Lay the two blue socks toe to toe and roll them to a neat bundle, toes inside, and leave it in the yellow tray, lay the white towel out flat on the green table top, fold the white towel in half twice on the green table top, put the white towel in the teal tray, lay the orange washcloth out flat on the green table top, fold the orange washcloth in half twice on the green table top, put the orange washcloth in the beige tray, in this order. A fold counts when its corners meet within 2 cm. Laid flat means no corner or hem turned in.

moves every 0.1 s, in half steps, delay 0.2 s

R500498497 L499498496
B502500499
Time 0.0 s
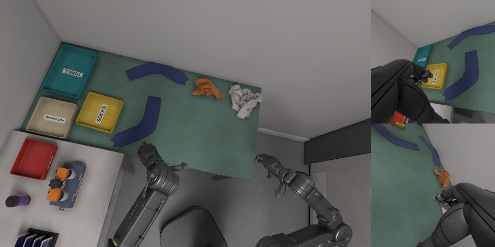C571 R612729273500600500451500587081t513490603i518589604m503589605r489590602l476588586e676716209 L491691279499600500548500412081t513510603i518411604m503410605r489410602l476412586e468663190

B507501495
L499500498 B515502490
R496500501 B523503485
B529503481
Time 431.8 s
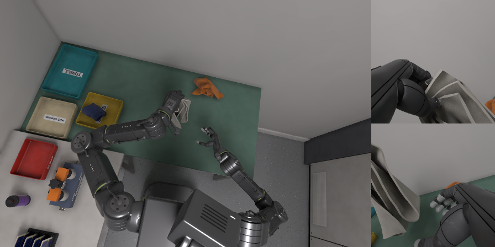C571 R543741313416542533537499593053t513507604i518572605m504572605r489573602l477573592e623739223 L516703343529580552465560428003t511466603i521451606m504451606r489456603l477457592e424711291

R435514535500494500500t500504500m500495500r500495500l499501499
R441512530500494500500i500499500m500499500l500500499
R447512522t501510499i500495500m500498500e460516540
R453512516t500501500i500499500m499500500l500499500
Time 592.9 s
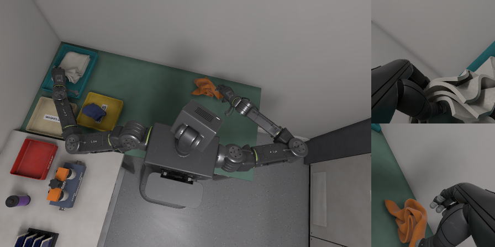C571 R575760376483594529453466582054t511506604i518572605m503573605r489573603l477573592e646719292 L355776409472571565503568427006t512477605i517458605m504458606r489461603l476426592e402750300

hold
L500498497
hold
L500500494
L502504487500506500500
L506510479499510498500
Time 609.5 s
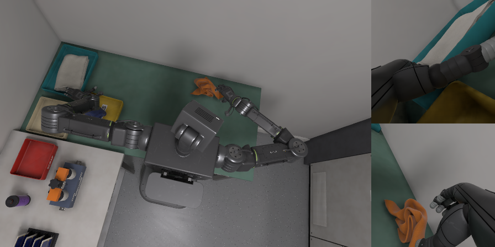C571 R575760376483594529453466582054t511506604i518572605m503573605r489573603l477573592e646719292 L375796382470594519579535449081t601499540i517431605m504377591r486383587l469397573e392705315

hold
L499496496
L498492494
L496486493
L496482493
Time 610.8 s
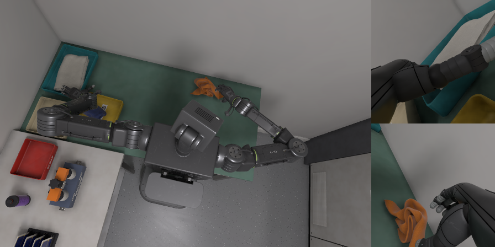C571 R575760377483594529453466582054t511506604i518572605m503573605r489573603l477573592e646719292 L374787381470594519579535449081t601499540i517432605m504377591r486383587l469397573e392699311

L496450493
hold
hold
hold
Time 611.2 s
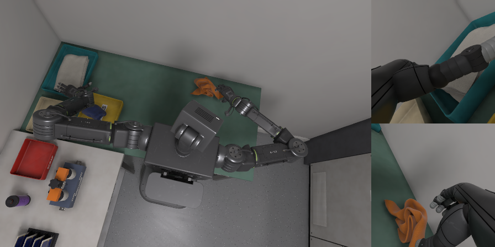C571 R575760376483594529453466582054t511506604i518572605m503573605r489573603l477573592e646719292 L373778380470594518579535449081t601499540i517432605m504377591r486383587l469397573e393693306

hold
hold
L521478506500506500500
L542460512501512502500
L560444517501516502500
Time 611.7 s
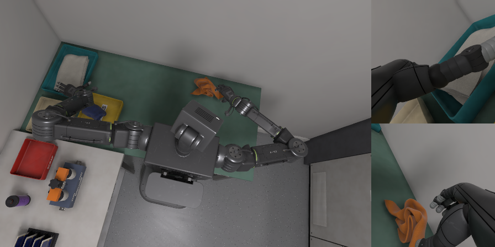C571 R575760377483594529453466582054t511506604i518572605m503573605r489573603l477573592e646719292 L373777379470594519579535449081t601499540i517432605m504377591r486383587l469397573e393692305

L567440519501518502500
L569438519501518502500
L569436519501518502500
L571436518503520503500
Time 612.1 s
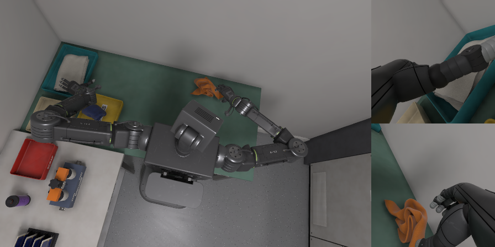C571 R575760376483594529453466582054t511506604i518572605m503573605r489573603l477573592e646719292 L380769382471593521575536444081t601499540i517432605m504377591r486383587l469397573e394689303

L571438518503520503500
L568436518503520500500
L565440518503518500500
L547456512
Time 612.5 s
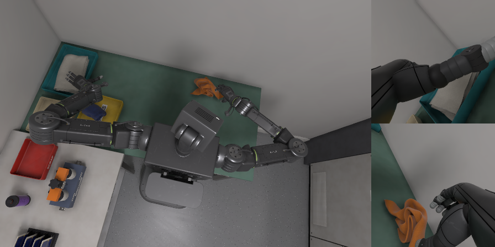C571 R575760377483594529453466582054t511506604i518572605m503573605r489573603l477573592e646719292 L392760385472593525568537437081t601499540i517432605m504377591r486383587l469397573e395686301

L526474506501508502500
L511490501500504500500
hold
hold
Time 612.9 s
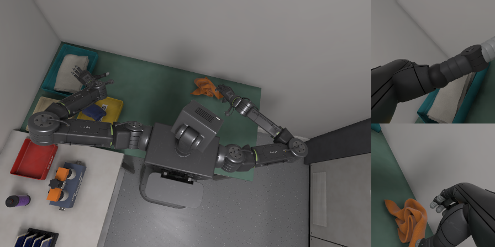C571 R576760376483594529453466582054t511506604i518572605m503573605r489573603l477573592e646719292 L400752388474592528563538432081t601499540i517432605m504377591r486383587l469397573e396684300

L500498497
Li500506500
Li501505501
Li501505501
Li501505501
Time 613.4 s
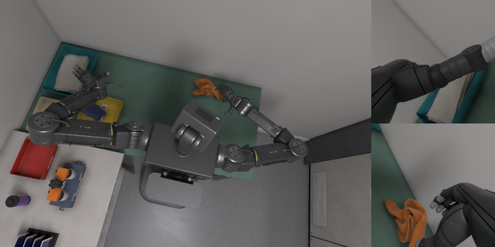C571 R575760376483594529453466582054t511506604i518572605m503573605r489573603l477573592e646719292 L401752388474593528562538432081t601499540i517435605m504377591r486383587l469397573e396684299

Li500506500
Li500506500
Li500507500
Li500507499
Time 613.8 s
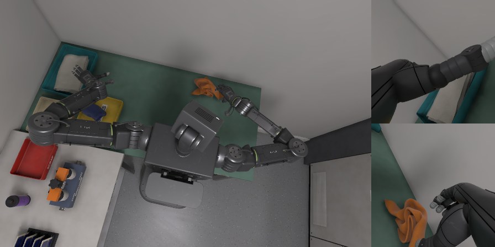C571 R575760376483594529453466582054t511506604i518572605m503573605r489573603l477573592e646719292 L401752388474593528562538432078t601499540i518441606m504377591r486383587l469397573e396684299

Li499506499
hold
hold
L464524502499494498500
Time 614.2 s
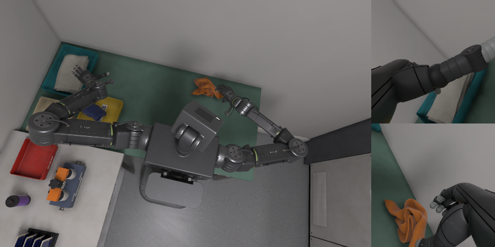C571 R575760376483594529453466582054t511506604i518572605m503573605r489573603l477573592e646719292 L401752388474593528562538432074t601499540i518449605m504377591r486383587l469397573e396684299

L430548505497488497500
L407566506496482495500
L403572504496480495500
L412570505497480497500
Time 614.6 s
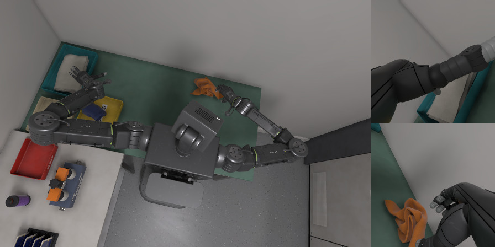C571 R576760376483594529453466582054t511506604i518572605m503573605r489573603l477573592e646719292 L394756389474593526565537434073t601499540i517450605m504377591r486383587l469397573e395685300

L425568504497480497500
L442566503497480497500
L460564503496480495500
L476562500
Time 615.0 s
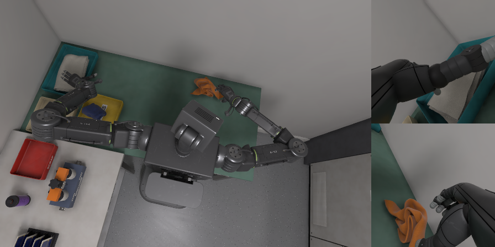C571 R575760377483594529453466582054t511506604i518572605m503573605r489573603l477573592e646719292 L380767390474594521573534440073t601499540i517450605m504377591r486383587l469397573e394690305

L489560499499490498500
L497556497500496500500
L502554499
L502550499
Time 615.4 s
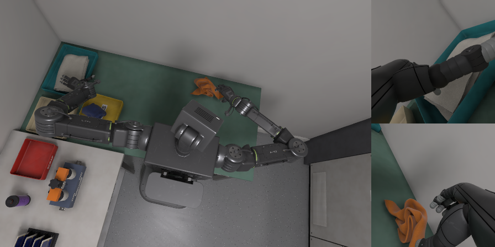C571 R575760377483594529453466582054t511506604i518572605m503573605r489573603l477573592e646719292 L376778390474595518578531446073t601499540i517450605m504377591r486383587l469397573e393696310

L504546499
L503532497
hold
L502506499
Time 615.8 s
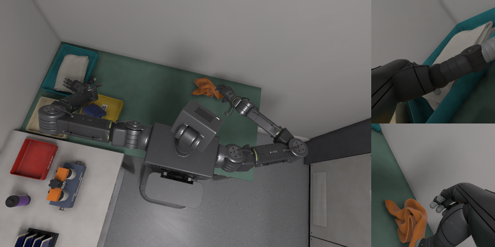C571 R575760377483594529453466582054t511506604i518572605m503573605r489573603l477573592e646719292 L377786390474595518578531446073t601499540i517450605m504377591r486383587l469397573e392701314

hold
hold
hold
L499502498
L499506498
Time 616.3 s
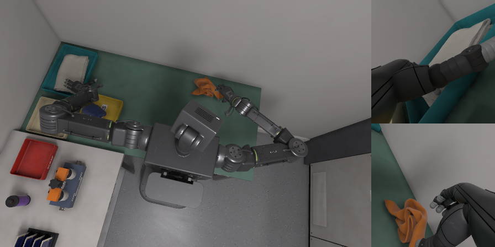C571 R575760376483594529453466582054t511506604i518572605m503573605r489573603l477573592e646719292 L377787390474595518578531446073t601499540i517450605m504377591r486383587l469397573e392703315

L499510498
L499512498
L500512500
L502512499
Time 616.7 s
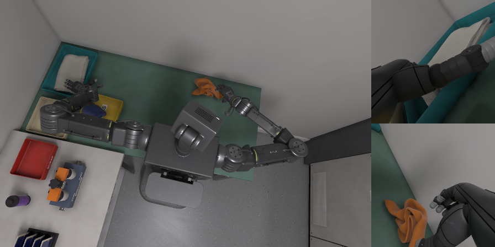C571 R575760376483594529453466582054t511506604i518572605m503573605r489573603l477573592e646719292 L376789390474595518578531446073t601499540i517450605m504377591r486383587l469397573e392703315

L502512499
L500512497
hold
hold
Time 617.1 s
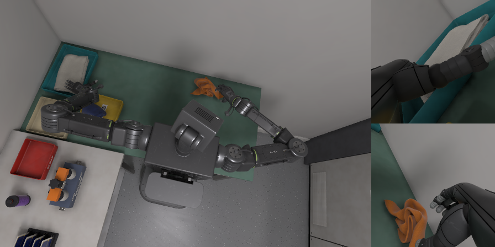C571 R575760377483594529453466582054t511506604i518572605m503573605r489573603l477573592e646719292 L376791390474595518578531446073t601499540i517450605m504377591r486383587l469397573e392705316

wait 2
L500500497
L500502497
L499502496
hold
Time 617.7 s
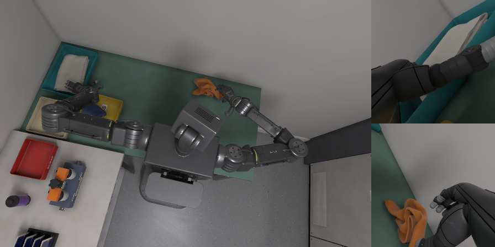C571 R575760376483594529453466582054t511506604i518572605m503573605r489573603l477573592e646719292 L376792390474595518578532446073t601499540i517450605m504377591r486383587l469397573e392705317

L499500493
L498498491
L498498491
L497498490
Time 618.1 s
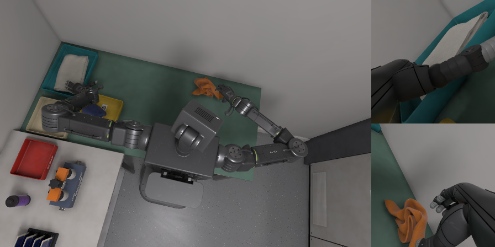C571 R575760377483594529453466582054t511506604i518572605m503573605r489573603l477573592e646719292 L376792390474595518578532446073t601499540i517450605m504377591r486383587l469397573e392705317

L497500490
L495498488
L494498487
L494498487
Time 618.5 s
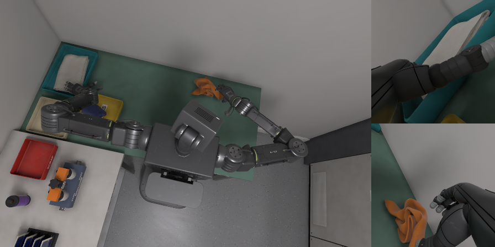C571 R575760377483594529453466582054t511506604i518572605m503573605r489573603l477573592e646719292 L375792388474595518578531446073t601499540i517450605m504377591r486383587l469397573e392704316

L495498488
hold
hold
hold
